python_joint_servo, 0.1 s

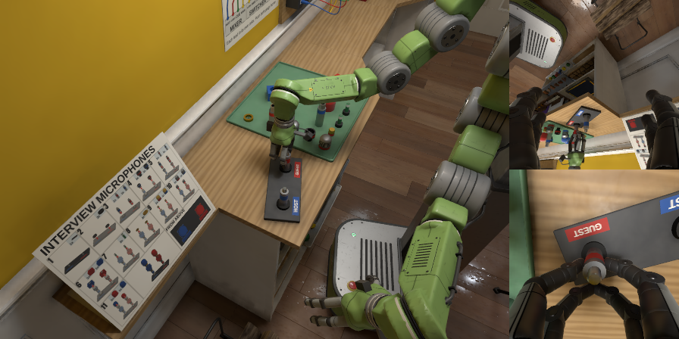R joints -27 16 16 62 142 115 89, 504 16 69, 0 0 -100, 18 98 0, 18, tips 18 -16 146, 18 18 146, -18 4 145, -18 -5 145. L joints 69 -7 58 50 134 162 -101, 304 503 181, 26 -43 -87, 85 52 0, 126, tips 18 74 147, 18 -74 147, -18 -74 147, -18 74 147. Torso joints 835. Base. Camera 435 830 946, 12 -64 -76, -98 -20 0
right.servo_j([-0.464, 0.284, 0.276, 1.077, 2.475, 2.011, 1.545])
right.gripper.move(0.018)
right.move_thumb(0.018, -0.016, 0.146)
right.move_index(0.018, 0.018, 0.146)
right.move_middle(-0.018, 0.004, 0.145)
right.move_ring(-0.018, -0.005, 0.145)
left.servo_j([1.208, -0.125, 1.017, 0.873, 2.341, 2.831, -1.765])
left.gripper.move(0.126)
left.move_thumb(0.018, 0.074, 0.147)
left.move_index(0.018, -0.074, 0.147)
left.move_middle(-0.018, -0.074, 0.147)
left.move_ring(-0.018, 0.074, 0.147)
torso.move(0.835)
base.move(0.000, 0.000, 0.000)

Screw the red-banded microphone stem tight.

right.servo_j([-0.464, 0.286, 0.275, 1.076, 2.475, 2.010, 1.552])
right.gripper.move(0.005)
right.move_thumb(0.018, -0.017, 0.146)
right.move_index(0.018, 0.018, 0.147)
right.move_middle(-0.018, 0.005, 0.145)
right.move_ring(-0.018, -0.006, 0.145)
left.servo_j([1.208, -0.124, 1.015, 0.873, 2.342, 2.830, -1.764])
